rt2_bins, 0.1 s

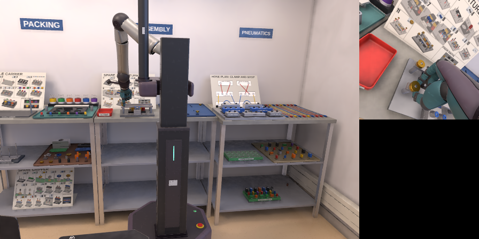R 418 281 82, -1 -1 -100, 100 -7 0, 6, tips 14 33 123, 15 63 125, 7 45 63, -10 43 56, -22 42 51. Base. Camera -1489 188 472, 96 -15 -25, -15 -99 3

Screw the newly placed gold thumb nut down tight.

0 128 128 128 128 128 117 255 128 128 128 128 128 128 128 128 128 128 128 128 128 128 128 128 128 128
